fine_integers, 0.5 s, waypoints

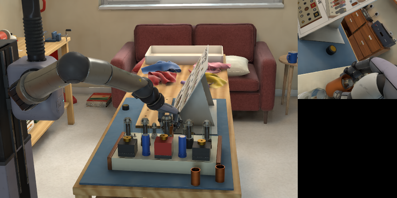R 524 -30 91, 1 4 -100, 86 50 3, 21, tips 12 23 104, 20 57 105, 5 57 104, -8 36 47. Base. Camera 668 -1572 718, -13 94 -31, 99 13 -3
52362,-3040,9101,-15589,-27117,-571,2122,1209,2307,10396,2046,5721,10542,471,5657,10449,-826,3648,4680,0,0,0

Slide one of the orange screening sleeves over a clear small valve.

52346,-3019,8752,-15585,-27119,-572,623,1383,3613,9993,1845,4916,10341,467,5061,10249,-825,3656,4682,1,-1,1
